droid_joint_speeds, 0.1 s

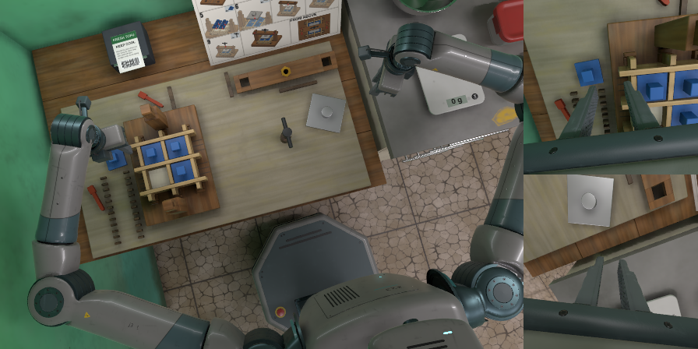R joints 86 44 -77 105 -90 101 3, 594 -241 164, 0 0 -100, 84 -53 0, 24. L joints 88 60 -85 85 89 -93 25, 632 480 126, -1 -1 -100, 0 -100 1, 44. Torso joints 720. Base. Camera 358 157 1199, 9 -3 -100, -29 -96 0

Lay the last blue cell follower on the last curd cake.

[0.00, 0.00, 0.00, 0.00, 0.00, 0.00, 0.00, 0.81, -0.18, 0.04, 0.02, -0.32, -0.03, 0.23, -0.27, 0.66, 0.001, 0.000, 0.000, 0.00]
